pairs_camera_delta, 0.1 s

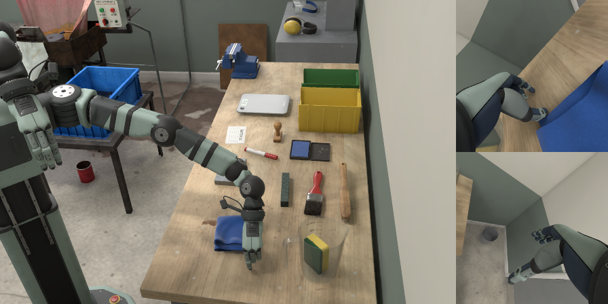R -360 -3 905, 7 82 57, 55 45 -71, 81, tips 13 -10 103, 18 89 104, 3 90 105, -11 90 102. L 62 299 1253, 8 82 57, 5 -57 82, 26, tips 13 -13 105, 13 -66 105, 5 -37 62, -8 -34 56. Camera 980, -7 -82 -57

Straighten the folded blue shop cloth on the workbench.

R: position x=+0 y=+0 z=+0 | L: position x=+3 y=-2 z=+3 grip=+1 thumb thumb_x=+0 thumb_y=+0 thumb_z=+0 index index_x=+0 index_y=+0 index_z=+0 middle middle_x=+0 middle_y=+0 middle_z=+0 ring ring_x=+0 ring_y=+0 ring_z=+0
